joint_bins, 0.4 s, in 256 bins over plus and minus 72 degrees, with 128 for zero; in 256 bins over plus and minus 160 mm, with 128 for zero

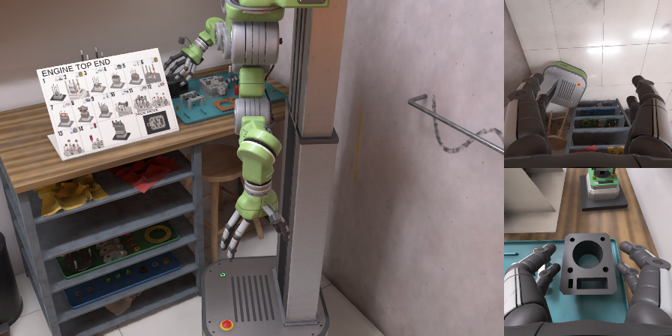R joints 83 13 53 16 91 -124 25, 311 -613 883, 69 34 -64, 44 -90 0, 95, tips 18 -55 146, 18 55 147, -18 55 147, -18 -55 147. L joints 87 -57 88 81 123 144 -122, 95 468 924, 0 0 -100, 93 37 0, 126, tips 18 74 147, 18 -74 147, -18 -74 147, -18 74 147. Torso joints 732. Base. Camera 225 1472 1782, -10 -84 -54, -99 10 2

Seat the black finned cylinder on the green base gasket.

128 133 118 125 123 136 118 193 128 128 128 128 128 128 128 128 128 128 128 128 128 128 128 128 128 128 128 255 128 128 128 128 128 128 128 128 128 128 128 128 129 128 128 128
